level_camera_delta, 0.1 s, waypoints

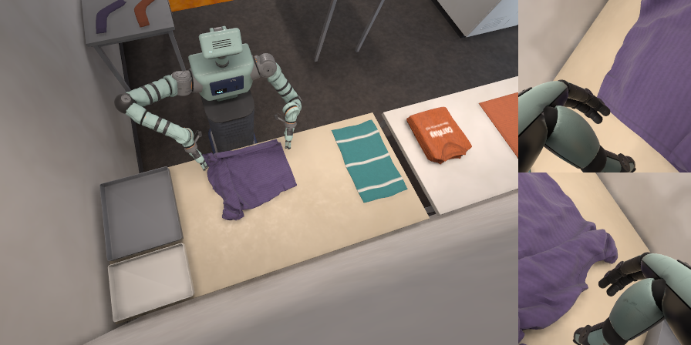R -278 1269 514, 0 100 0, 53 0 -85, 52, tips 13 7 105, 18 72 106, 3 72 105. L 193 1289 658, 0 100 1, -6 -1 100, 53, tips 12 -6 105, 18 -71 105, 3 -72 105. Base. Camera 1430, 2 94 34, 100 -3 0

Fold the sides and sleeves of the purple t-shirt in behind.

R529502448500500501499t500500500i500500500m500500500 L515503444499502500501t500500500i500501500m500500500 B500500500
